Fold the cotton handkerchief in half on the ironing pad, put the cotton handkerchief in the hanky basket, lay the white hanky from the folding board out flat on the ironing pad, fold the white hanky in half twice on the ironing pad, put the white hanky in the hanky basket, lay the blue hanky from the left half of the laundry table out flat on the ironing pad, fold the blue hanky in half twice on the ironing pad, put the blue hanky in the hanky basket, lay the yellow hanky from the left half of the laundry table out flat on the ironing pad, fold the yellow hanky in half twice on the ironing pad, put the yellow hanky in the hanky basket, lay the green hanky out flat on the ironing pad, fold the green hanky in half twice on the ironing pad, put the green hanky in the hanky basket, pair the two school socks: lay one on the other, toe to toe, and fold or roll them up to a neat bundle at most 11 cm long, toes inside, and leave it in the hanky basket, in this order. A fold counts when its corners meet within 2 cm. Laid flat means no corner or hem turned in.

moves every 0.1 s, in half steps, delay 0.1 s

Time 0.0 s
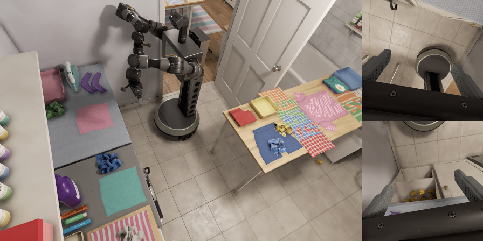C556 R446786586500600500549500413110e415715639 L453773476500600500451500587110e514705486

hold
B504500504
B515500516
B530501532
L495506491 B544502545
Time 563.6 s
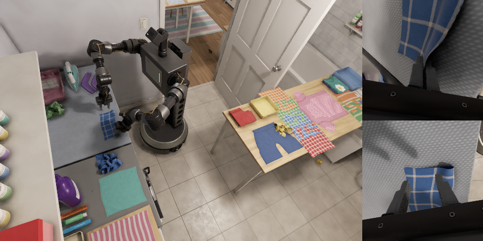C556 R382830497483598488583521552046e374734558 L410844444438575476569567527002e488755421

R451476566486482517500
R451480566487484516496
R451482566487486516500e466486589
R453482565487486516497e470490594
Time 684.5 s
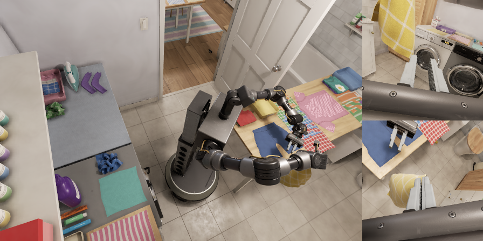C556 R713750364552577538585449488002e611695324 L718800399442507419418499558022e716779512

hold
hold
hold
hold
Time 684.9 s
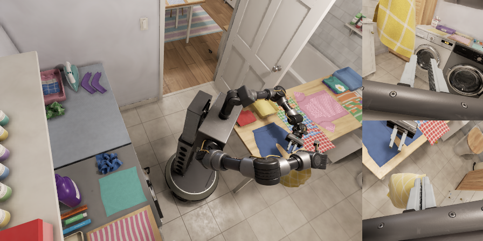C556 R713750364552577538585449488002e611695324 L718800399442507419418499558022e716779512

hold
hold
hold
hold
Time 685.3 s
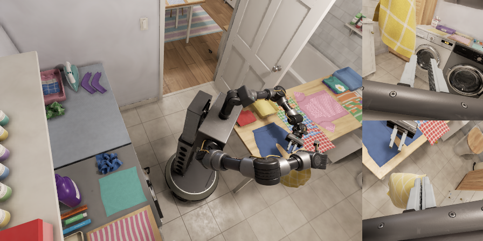C556 R713750365552577538585449488002e611695324 L718800399442507419418499558022e716779512

hold
hold
hold
hold
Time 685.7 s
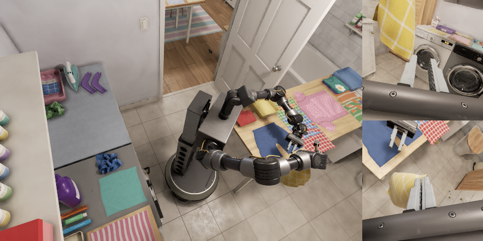C556 R713750364552577538585449488002e611695324 L718800399442507419418499558022e716779512

hold
hold
hold
hold
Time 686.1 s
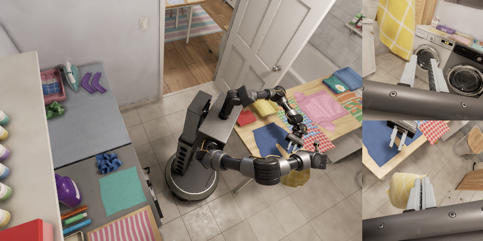C556 R713750364552577538585449488002e611695324 L718800399442507419418499558022e716779512

hold
hold
R496494502 L507504493496504504500
R491488505 L516508484489506507500
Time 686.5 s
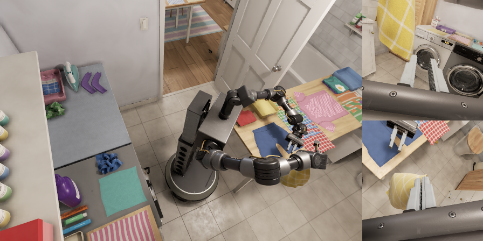C556 R712750365552577538585449488002e611695324 L718800399442506419419499559022e716780511

R487484507 L529514475485508510500
R485482508 L535516470482510514500
R483478510 L536516466480512516500
R483476510 L532514463480514516500
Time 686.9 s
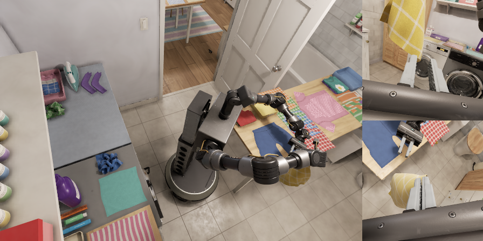C556 R710746366552577538585449488002e608693325 L725803393436491424423499564022e717790497

R483476510 L521504458480514516500
R483478508 L505494452482514516500
R483478508 L489482451484512516500
R483478508 L479472451486512515500
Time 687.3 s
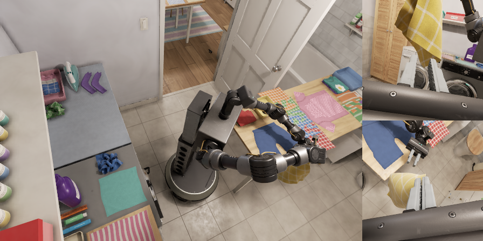C556 R707742368552577538585449488002e605691325 L727803385431476432430500571022e716797482

R483478510 L475470455489512513500
R483476512 L475470455491512513500
R483478510 L474470457491512513500
R483478510 L474470457489510513500
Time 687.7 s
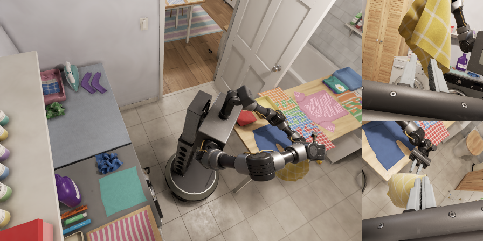C556 R703738370552577538585449488002e602689326 L722797376428464440436499577022e714801469

R485480508 L478472459491510511500
R487482509 L480476464491510509500
R489486507 L485480472493508507500
R494490503 L490488483495504506500
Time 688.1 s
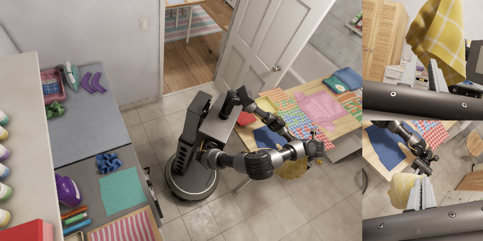C556 R700734372552577538585449488002e599687327 L718792368427455448442500582022e711802457

L495494491
R500498502
hold
hold
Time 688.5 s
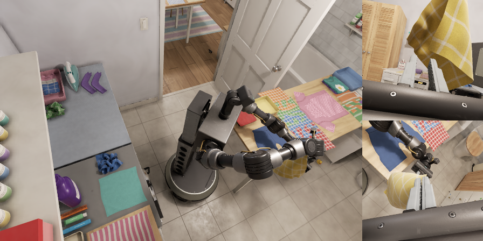C556 R700733372551577538585449488002e599687327 L717791366428453450443500582022e709802454

hold
hold
hold
hold
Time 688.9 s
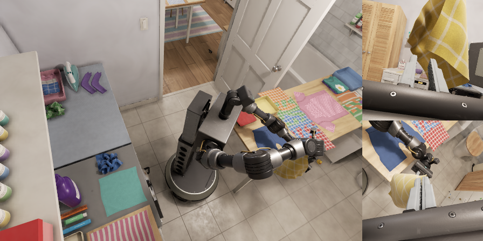C556 R700733372552577538585449488002e599687327 L717791366428453450443500582022e709802454

hold
hold
hold
hold
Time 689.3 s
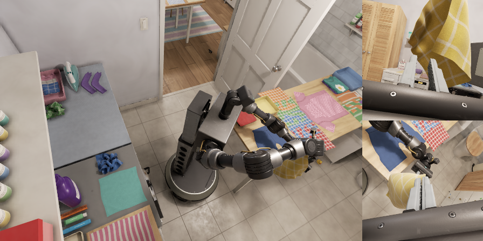C556 R700733372552577538585449488002e599687327 L717791366428453450443500582022e709802454

hold
hold
hold
hold
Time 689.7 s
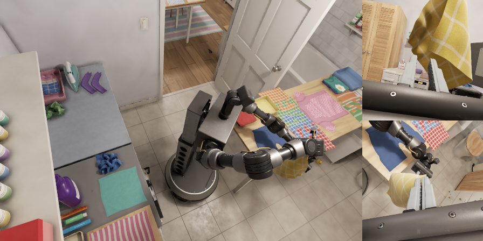C556 R700733372552577538585449488002e599687327 L717791366428453450443500582022e709802454

hold
hold
hold
hold
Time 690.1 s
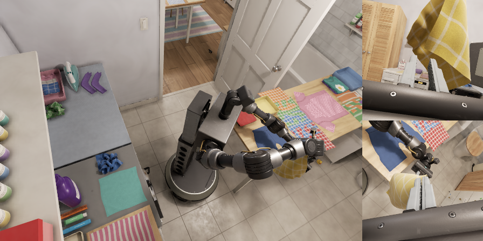C556 R700733372552577538585449488002e599687327 L717791366428453450443500582022e709802454

hold
hold
hold
hold
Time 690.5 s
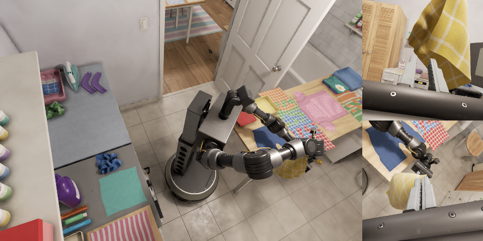C556 R700733372552577538585449488002e599687327 L717791366428453450443500582022e709802454

hold
hold
hold
hold
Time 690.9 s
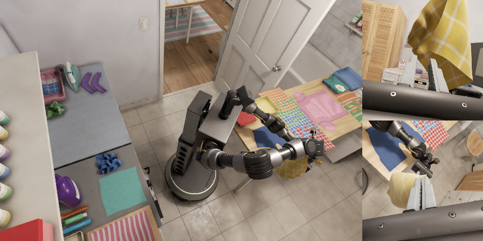C556 R700733372552577538585449488002e599687327 L717791366428453450443500582022e709802454

hold
hold
hold
hold
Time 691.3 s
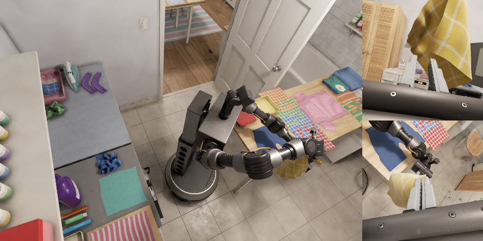C556 R700733372552577538585449488002e599687327 L717791366428453450443500582022e709802454

hold
hold
hold
hold
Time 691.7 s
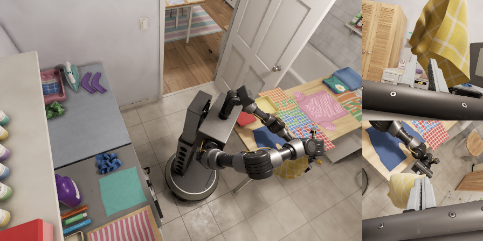C556 R700733372552577538585449488002e599687327 L717791366428453450443500582022e709802454

hold
hold
hold
hold
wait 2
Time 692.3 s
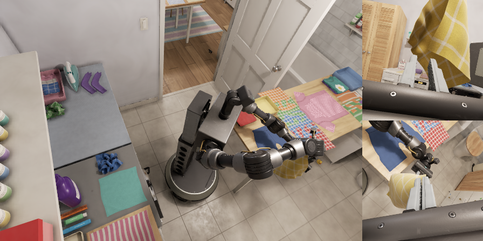C556 R700733372552577538585449488002e599687327 L717791366428453450443500582022e709802454

hold
hold
hold
hold
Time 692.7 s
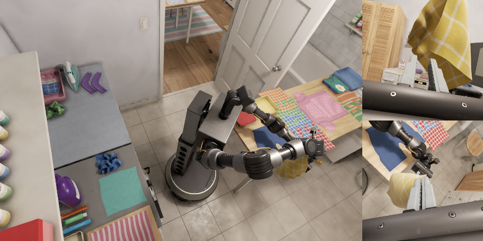C556 R700733372552577538585449488002e599687327 L717791366428453450443500582022e709802454

hold
hold
hold
hold
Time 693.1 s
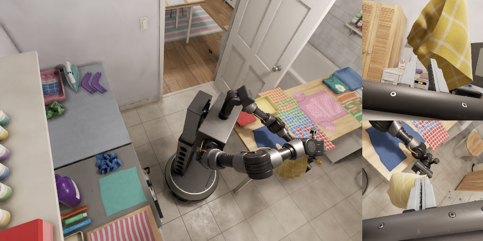C556 R700733372552577538585449488002e599687327 L717791366428453450443500582022e709802454

hold
hold
hold
hold
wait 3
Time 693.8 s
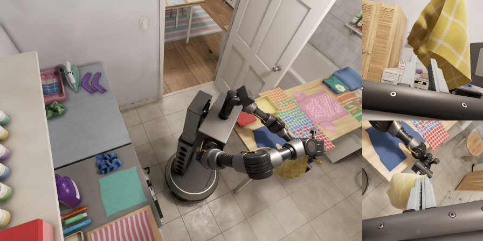C556 R700733372552577538585449488002e599687327 L717791366428453450443500582022e709802454

hold
hold
hold
hold
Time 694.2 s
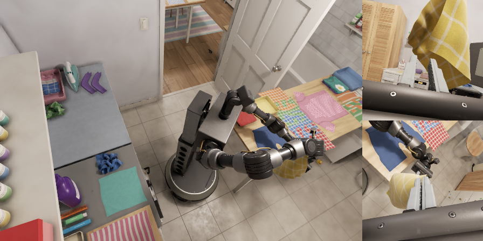C556 R700733372552577538585449488002e599687327 L717791366428453450443500582022e709802454

hold
hold
hold
hold
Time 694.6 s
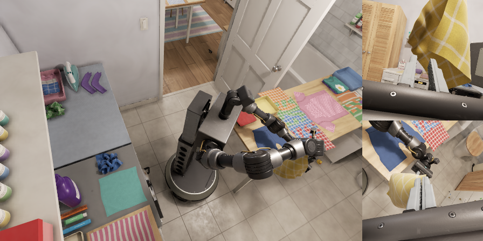C556 R700733372552577538585449488002e599687327 L717791366428453450443500582022e709802454

hold
hold
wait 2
L504496496502500496500
L511494493505498492500
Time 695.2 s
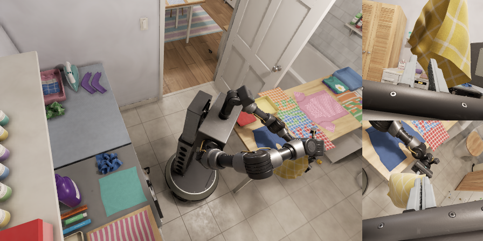C556 R700733372552577538585449488002e599687327 L717791366427454449443500582022e710802454

L519490488507496489500
L524488486509494487500
L524486484512494485500
L520486484514494483500
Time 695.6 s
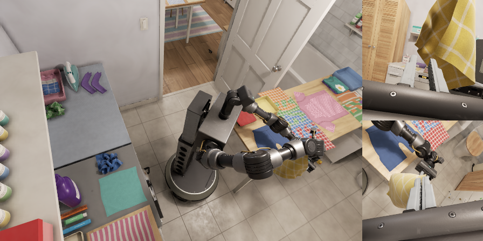C556 R700733372552577538585449488002e599687327 L722789363425464444440500580022e711794451

L511480487514494483500
L501476490514494481500
L495474493514496481500
L493472493516496482500
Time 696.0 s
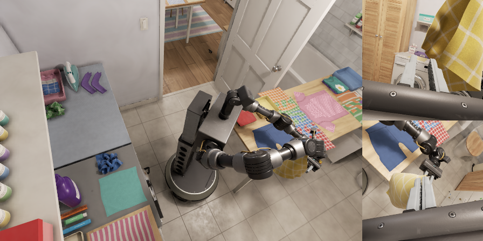C556 R700733372552577539585449488002e599687327 L723785361424477439438500578022e714788452

L491476493514496483500
L490480495512496485500
L492486497509496489500
L498490500507498493500
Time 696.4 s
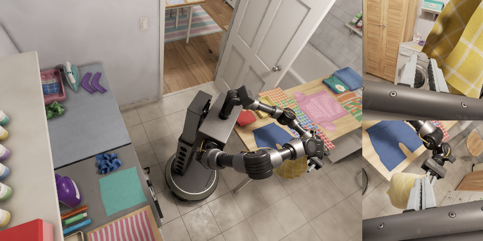C556 R700733372552577539585449488002e599687327 L721780360424491436435500576022e717778458

L500494500
hold
hold
hold
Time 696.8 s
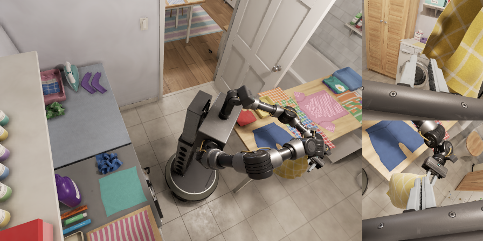C556 R700733372552577538585449488002e599687327 L721779360424494435435500576022e718775459

L498498500
hold
hold
L500500500
hold
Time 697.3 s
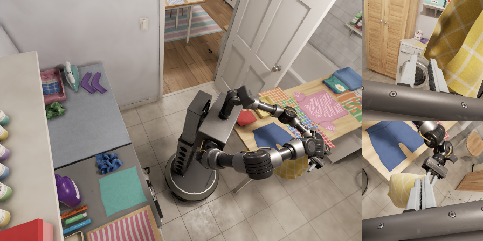C556 R700733372552577538585449488002e599687327 L721779360424494435435500576022e718775459

hold
hold
L494498495
L487498491
L479496486
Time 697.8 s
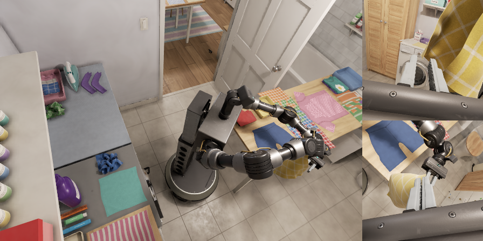C556 R700733372552577538585449488002e599687327 L720779359424494435435500576022e718775459

L478496483
L478496482
L480496484
L483496488
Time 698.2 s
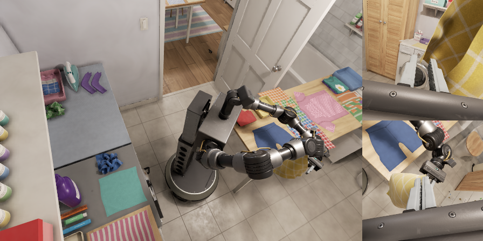C556 R700733372552577538585449488002e599687327 L716778356424494435435500576022e718775458

L489498493
hold
hold
hold
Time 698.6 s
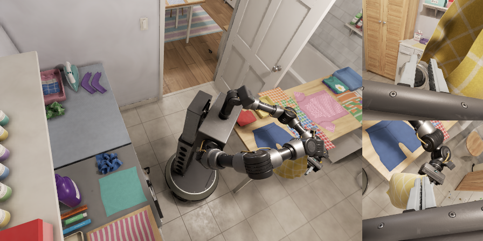C556 R700733372552577538585449488002e599687327 L714778354424494435435500576022e718775458

L500500500500498500495
hold
L498498500500500500495
L498498500500502500495
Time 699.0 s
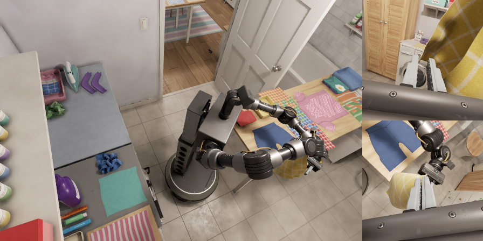C556 R700733372552577538585449488002e599687327 L714778354425494435435500576014e718775458

L500500500500500500495
L500500500500500500497
L500500500500500500497
hold
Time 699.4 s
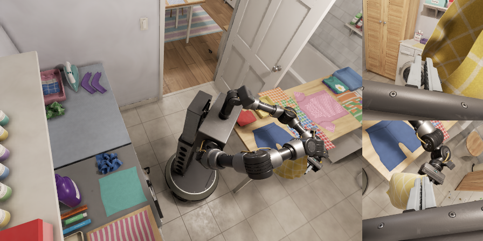C556 R700733372552577538585449488002e599687327 L714778354424494435435500576001e718775458

hold
hold
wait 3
L504500502500500500506
L509500507500500500512
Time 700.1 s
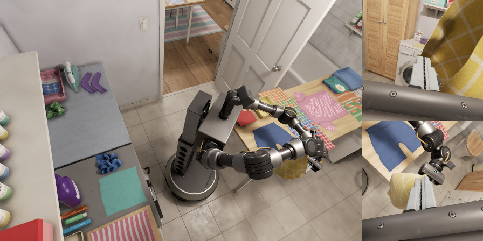C556 R700733372552577538585449488002e599687327 L714778354424494435435500576001e718775458

L515500510
L517500512500500500514
L515500510
L513500509500500500506
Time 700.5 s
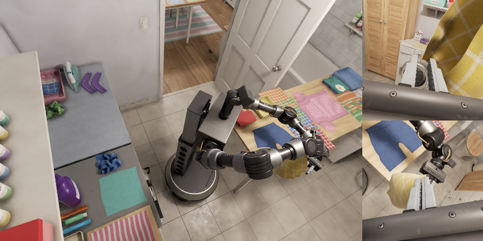C556 R700733372552577538585449488002e599687327 L716778356424494435435500576027e718775458

L511500507
L508500505
hold
L500500500
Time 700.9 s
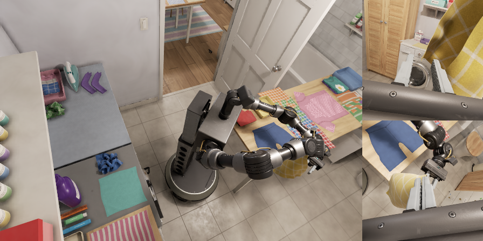C556 R700733372552577538585449488002e599687327 L719778358424494435435500576033e718775458

hold
hold
hold
hold
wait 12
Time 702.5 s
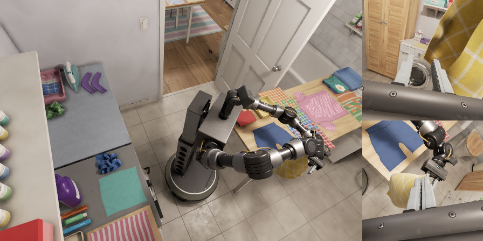C556 R700733372552577538585449488002e599687327 L719778357424494435435500576033e718775458

hold
hold
hold
hold
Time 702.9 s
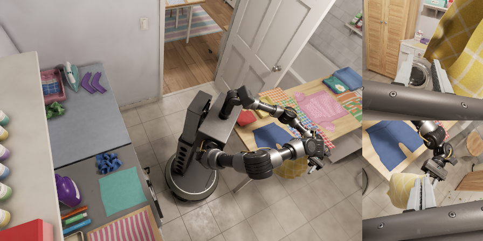C556 R700733372552577538585449488002e599687327 L719778357424494435435500576033e718775458

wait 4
L496500498
L492500495
L489500491
L487500489
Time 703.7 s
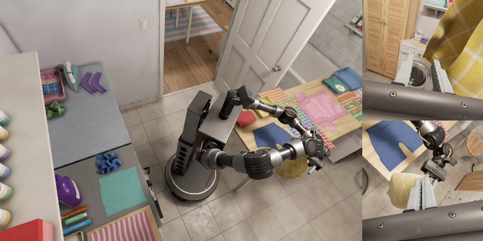C556 R700733372552577538585449488002e599687327 L718778357424494435435500576033e718775458

L485500488
L485500488
L487500489
L487500489
